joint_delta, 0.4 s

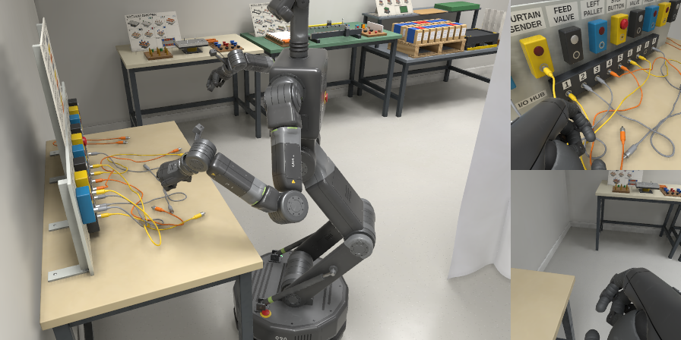R joints 38 65 -34 135 30 -99 122, 442 -326 237, 51 23 -83, 42 -91 1, 12, tips 18 28 107, 18 66 108, 6 44 74, -10 40 66, -21 39 59. L joints -13 34 46 125 75 -89 20, 319 386 183, 10 -55 -83, -98 -18 0, 12, tips 17 -28 106, 18 -67 108, 6 -43 74, -10 -40 66, -21 -39 60. Torso joints 329. Base. Camera -191 1507 880, 20 -85 -48, -98 -21 -2

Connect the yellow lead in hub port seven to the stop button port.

R500500500500500500500499t500500501i501500500m500500500r500500500l500500500 L500499500501500500500501t500500500i500500500m500500500r500500500l500500500 B500503486
